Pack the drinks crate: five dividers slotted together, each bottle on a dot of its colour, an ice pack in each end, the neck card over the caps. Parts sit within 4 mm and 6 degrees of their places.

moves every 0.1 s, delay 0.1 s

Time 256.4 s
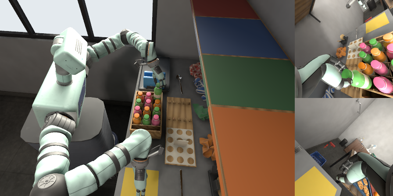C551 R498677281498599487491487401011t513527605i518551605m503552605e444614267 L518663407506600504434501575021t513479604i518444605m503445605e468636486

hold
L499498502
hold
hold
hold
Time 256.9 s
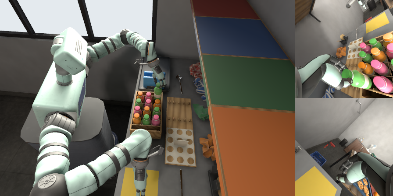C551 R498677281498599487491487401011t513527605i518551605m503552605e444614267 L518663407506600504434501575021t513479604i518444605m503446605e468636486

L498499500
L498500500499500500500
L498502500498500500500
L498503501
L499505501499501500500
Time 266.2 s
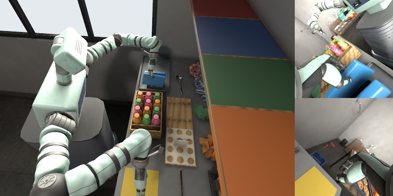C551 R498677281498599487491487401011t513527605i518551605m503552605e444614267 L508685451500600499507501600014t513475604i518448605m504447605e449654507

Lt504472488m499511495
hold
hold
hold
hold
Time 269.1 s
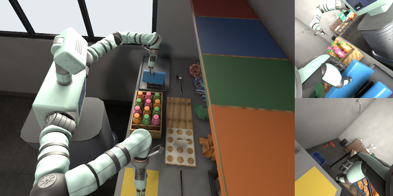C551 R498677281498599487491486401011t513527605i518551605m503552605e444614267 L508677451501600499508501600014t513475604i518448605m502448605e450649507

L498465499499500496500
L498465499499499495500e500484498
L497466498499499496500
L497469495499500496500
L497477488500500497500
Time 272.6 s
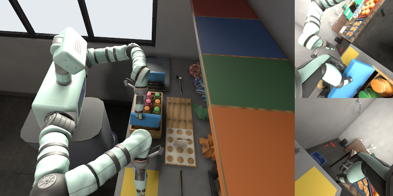C551 R498677281498599487491487401011t513527605i518551605m503552605e444614268 L495667359511599497507502600014t514475604i518449605m505448605e481640452

hold
L499498501
hold
hold
hold
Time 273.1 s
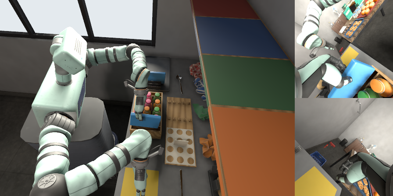C551 R498677281498599487491487401011t513527605i518551605m503552605e444614268 L495668359511599497507502600014t514475604i518449605m505448605e481640452

L498497502
hold
hold
hold
L499499501
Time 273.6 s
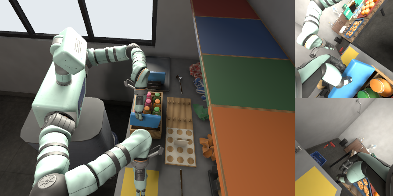C551 R498677281498599487491487401011t513527605i518551605m503552605e444614268 L495667359511599497507502600014t514475604i518449605m505448605e481640452

L500499500
L502500500
L503501500
L502502499499501499500
L502503499
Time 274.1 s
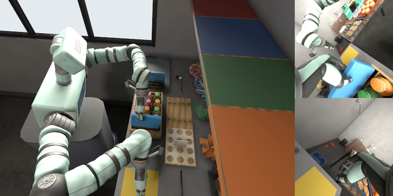C551 R498677281498599487491487401011t513527605i518551605m503552605e444614268 L496669359511599497507502600014t514475604i518449605m505448605e481641452

L501505500
L499508501
L499509501
L499509502
L498508502
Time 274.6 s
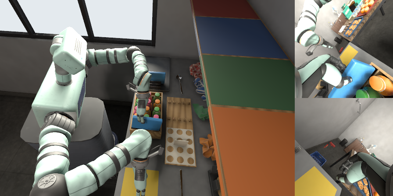C551 R498677281498599487491487401011t513527605i518551605m503552605e444614268 L497673358511599496508503600014t514475604i518449605m505448605e481645452

L497508501
L497509501
L496510501
L495509501
L495508501500500500500
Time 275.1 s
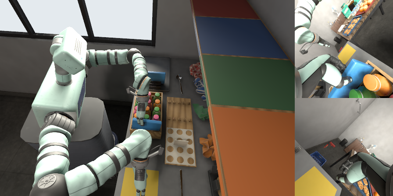C551 R498677281498599487491487401011t513527605i518551605m503552605e444614268 L496680358511599496508503600014t514475604i518449605m505448605e481649453

L496508501
L497509501
L497510501
L498509502
L498508501
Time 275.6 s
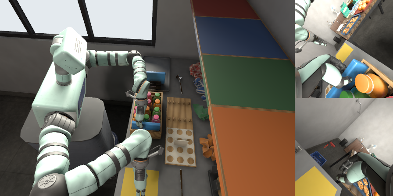C551 R498677281498599487491487401011t513527605i518551605m503552605e444614268 L495686358511599496508503600014t514475604i518449605m505448605e481653453

L498507501
L498505501
L499503501
L499501501
L499500501
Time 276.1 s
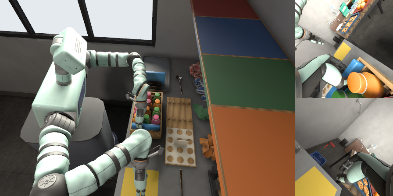C551 R498677281498599487491487401011t513527605i518551605m503552605e444614268 L495691358511599496508503600014t514475604i518449605m505448605e481656454

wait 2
L499500501t502478492i499514495m499508497
Lt501492498i499505499m500503499
Lt500501500i500499500m500499500
Lt500501500i500499500m501499500
Lt500502500i500498500m500498500
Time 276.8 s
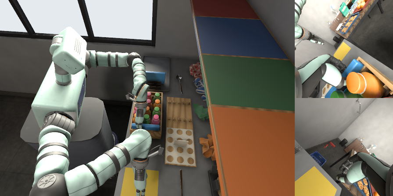C551 R498677281498599487491487401011t513527605i518551605m503552605e444614268 L495691358511599496508503600017t514477604i518447605m504447605e481656454

Lt500502500i500498500m500498500
Lt500505500i500495500m500494500
L499498501t499504500i500495500m500495500
Lm499496500
Lt499501500
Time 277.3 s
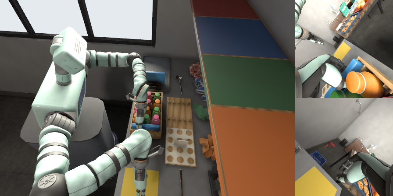C551 R498677281498599487491487401011t513527605i518551605m503552605e444614268 L495692358511599496508503600027t514481604i518442605m505441605e481656454

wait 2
L499496501t500505500i500494500m500494500
L499494501t500506500i500493500m500493500
L499490501
L499485501
L499479501t500502500
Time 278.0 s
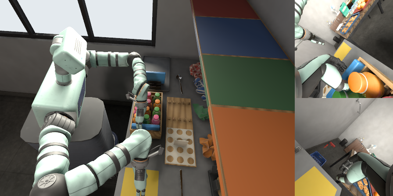C551 R498677281498599487491487401011t513527605i518551605m503552605e444614268 L495690358511599496508503600039t513486604i518435606m504435605e481655454

L499476502
L500477508500500501500
L502481517
L506487529500500501500
L509494540501500502500
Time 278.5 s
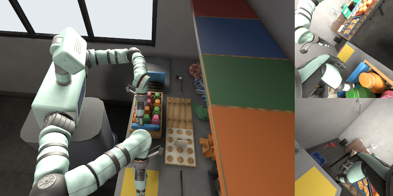C551 R498677281498599487491487401011t513527605i518551605m503552605e444614268 L496678363511599496508503600042t513488604i518434606m504434605e480648459

L511499547501500503500
L512501550501500503500
L512501551501500503500
L511501551501501503500
L512500551501500503500
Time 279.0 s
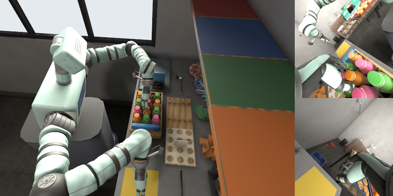C551 R498677281498599487491487401011t513527605i518551605m503552605e444614268 L502678387506600497507502600042t513488604i518434606m504434605e475650476

L512500552501500503500
L513500552501500503500
L514499552501500503500
L513499551501500503500
L512500551501500503500
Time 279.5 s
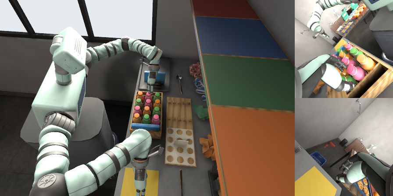C551 R498677281498599487491487401011t513527605i518551605m503552605e444614268 L509678415501600497508502600042t513488604i518434606m504434605e465651491

L512501551501500503500
L511501551502500503500
L511501552502500503500
L513501552501500503500
L513502549501500503500
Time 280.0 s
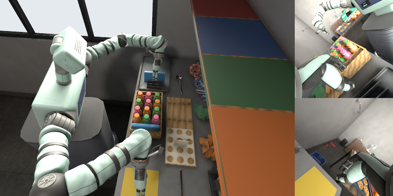C551 R498677281499599487491487401011t513527605i518551605m503552605e444614268 L515679444496600498508502600042t513488604i518434606m504434605e459650499

L511503544
L507509532502500502500
L503515519
L501518508
L500518502
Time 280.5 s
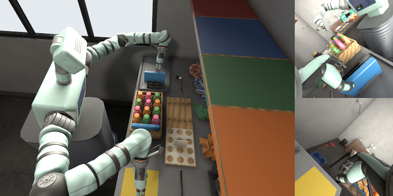C551 R498677281499599487491487401011t513527605i518551605m503552605e444614268 L520683464491600499508501600042t513488604i518434606m504434605e458650499

L499516501
L498513500
L498509499
L499505500
Le502499498
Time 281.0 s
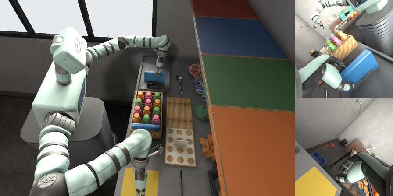C551 R498677281498599487491487401011t513527605i518551605m503552605e444614268 L520692465491600500507501600042t513488604i518434606m504434605e458655500

hold
hold
hold
hold
L499498499
hold
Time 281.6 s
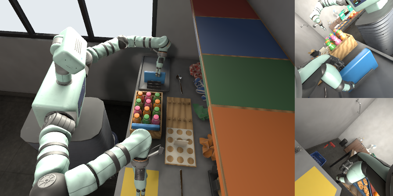C551 R498677281498599487491487401011t513527605i518551605m503552605e444614268 L520693465491600500508501600042t513488604i518434606m504434605e458654500

L498499499
hold
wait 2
Lt500495500i499505500m500505500
hold
Lt500495500i500506500
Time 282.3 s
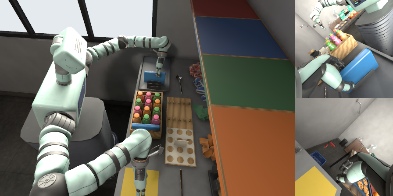C551 R498677281498599487491487401011t513527605i518551605m503552605e444614268 L520693465491600500508501600041t513488604i518434606m504434605e458654500

Lt500496500i500506500m500505500
Lt500496500i500506500m500505500
Lt500496500i500506500
Lt500496500i500500499m500505500
Lt500496500i500499500m500505500
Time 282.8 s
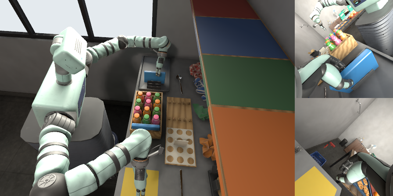C551 R498677281498599487491487401011t513527605i518551605m503552605e444614268 L520693464491600500508501600026t513481604i518443606m504442605e458654500

Lt500496500i500498500m500505500
Lt500496500i500499500m500499500
Lt499496500m500498500
Lt499496500
Lt500495500
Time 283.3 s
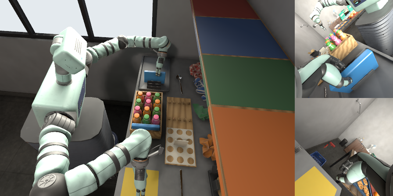C551 R498677281498599487491487401011t513527605i518551605m503552605e444614268 L520693464491600500508501600020t513476605i518442605m504444605e458654500

Lt500495500
Lt500496499i500503500m500503499
Lt501485494i500510497m500507497
Lt503476488i499517494m500511495
L499498500t503472486i499519493m500512495
L499496500
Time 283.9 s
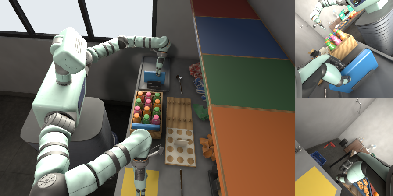C551 R498677281498599487491487401011t513527605i518551605m503552605e444614268 L520693465491600500508501600015t513471604i518444605m504443605e458654500

L499492500
L499488499
L499483499
L499478499
L499473499
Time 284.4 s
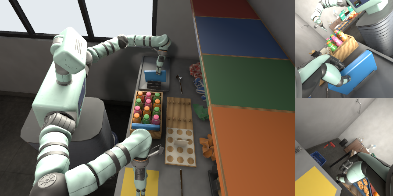C551 R498677281498599487491486401011t513527605i518551605m503552605e444614268 L520689464491600500508501600014t512471604i517444605m503444605e458652500

L499471498
L498472495e507495493
L498474491e509502491
L497477487
L497480481e508499491
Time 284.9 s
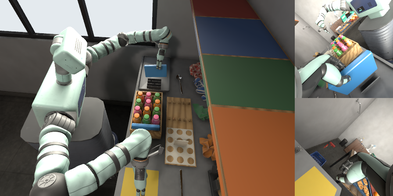C551 R498677281498599487491486401011t513527605i518551605m503552605e444614268 L520674462492600500507501600014t513471604i517444605m503444605e460648497

L496484477
L494489474
L493493473
L491496473
L490498472
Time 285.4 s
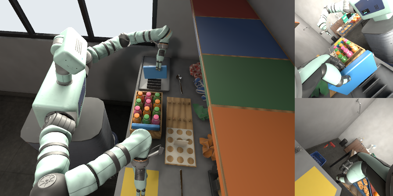C551 R498677281498599487491487401011t513527605i518551605m503552605e444614267 L519668449491600500508500600014t513471604i517444605m503444605e463648495

L490499472
L491499472
L491498473
L491498473499499500500
L491498473
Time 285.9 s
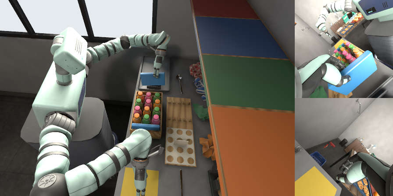C551 R498677281498599487491487401011t513527605i518551605m503552605e444614267 L514669434491600501508500600014t513471604i517444605m503444605e465649492

L492498475
L492498478
L493498484
L496498490
L497498494
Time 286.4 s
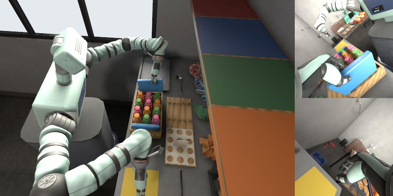C551 R498677281498599487491487401011t513527605i518551605m503552605e444614267 L511669421491600500507501600014t513471604i517444605m503444605e468650488

hold
hold
hold
hold
L498498501
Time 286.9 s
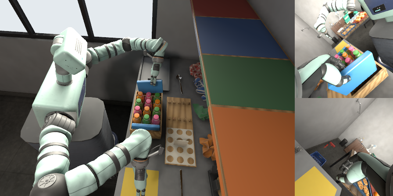C551 R498677281498599487491487401011t513527605i518551605m503552605e444614267 L510669419491600500507501600014t513471604i517444605m503444605e469650487

L496498501t502474487m501511496
L494498501500501500500
L494500502
L495503501
L496505500
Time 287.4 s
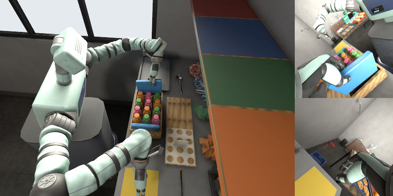C551 R498677281498599487491487401011t513527605i518551605m503552605e444614267 L509669419492600500507501600014t512471604i517444605m504444605e468651489

L497507501
L498509501
L499509501
L499510501499501500500
L500514502498500500500
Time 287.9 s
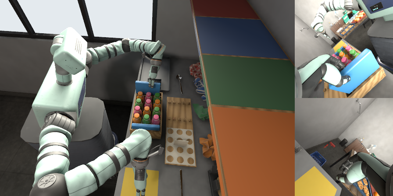C551 R498677281499599487491487401011t513527605i518551605m503552605e444614267 L508674419491600499507501600014t512470603i517444605m504443605e467654489

L503518503496500500500t505474488
L504521505494500501500
L503515504493499501500
L501508502493499499500
L499507501493499499500
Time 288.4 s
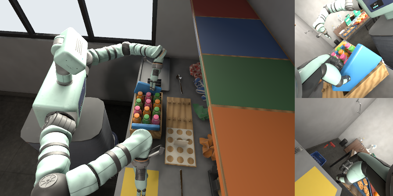C551 R498677282498599487491486401011t513527605i518551605m503552605e444614268 L510681420490599490507511599014t512470604i517444605m504443605e465661491

L499507501494499500500
L500509501495500500500
L500510500496500499500
L499510500
L498509500
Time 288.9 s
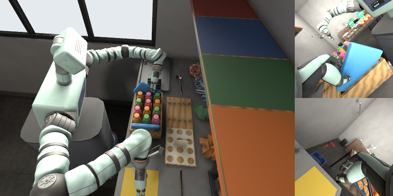C551 R498677281498599487491487401011t513527605i518551605m503552605e444614267 L511686420491598480505521598014t512470604i517444605m504443606e463668492

L497508500t504473487i500518494
L497507501
L498509501
L498510501
hold
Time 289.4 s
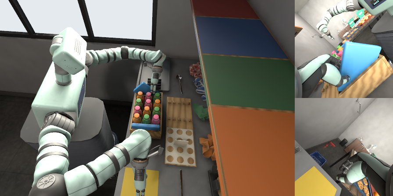C551 R498677281499599487491487401011t513527605i518551605m503552605e444614268 L511689419492597479505522598014t511469603i517443605m504442605e462670492

L498509500
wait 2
L499507501
L499506501
L499504501
L499501501
L500498501
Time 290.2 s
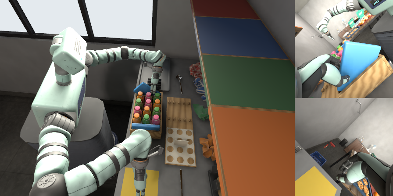C551 R498677281498599487491487401011t513527605i518551605m503552605e444614268 L511689419492597479505521598014t511469603i518443605m504442605e462670492

L500496501501500499500
L500493501501500498500
L499489500501500497500
L499488499502500496500
L499489499502499496500
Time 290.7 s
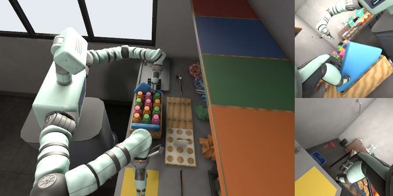C551 R498677281498599487491487401011t513527605i518551605m503552605e444614267 L512686420495598481506519598014t512470603i518443605m504443605e463668492

L499490499503499495500
L500490499504499494500
L499490499505500494500
L499490499505500494500
L499490499504499495500m500511497
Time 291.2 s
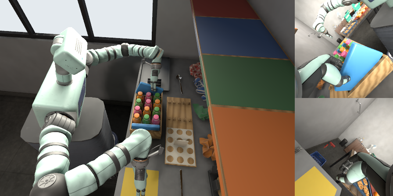C551 R498677281498599487491487401011t513527605i518551605m503552605e444614267 L512681419507599490507510599014t511470604i518444605m504443605e464663492

L499491500503499495500
L499493500503500496500
L499495500502500497500
hold
hold
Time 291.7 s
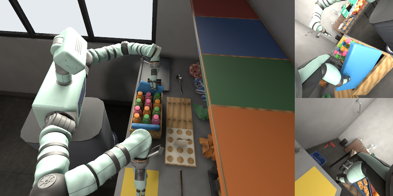C551 R498677281498599487491487401011t513527605i518551605m503552605e444614267 L513679419514599494506505600014t511470604i518444605m504443605e464661492

hold
hold
hold
L499499501
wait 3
L498498501499500499500
L498498501498500498500
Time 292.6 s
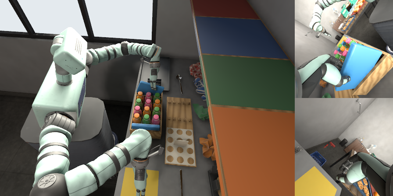C551 R498677281498599487491487401011t513527605i518551605m503552605e444614267 L513679419514599494506506600014t511470604i518444605m504443605e464662493

L498497502498500496500
L497497502498500493500
L496499501498500492500
L497499501499500492500t504472486i499517494m500510497
L498499501500500494500
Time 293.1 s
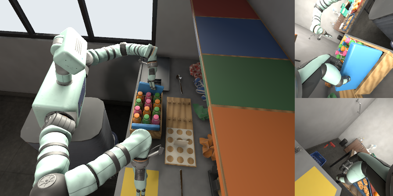C551 R498677281498599487491487401011t513527605i518551605m503552605e444614267 L512679419525596490507509599014t511470604i518444605m504443605e461665495

L498498501500500496500
L498498501500500498500
hold
hold
L498499500
L498500500
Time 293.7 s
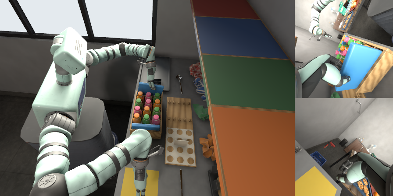C551 R498677281498599487491487401011t513527605i518551605m503552605e444614268 L512679419530595490508508599014t511470604i517444605m503443605e459666496

L498502500
L498503500
L498504500
L498504500
L498502500499500502500
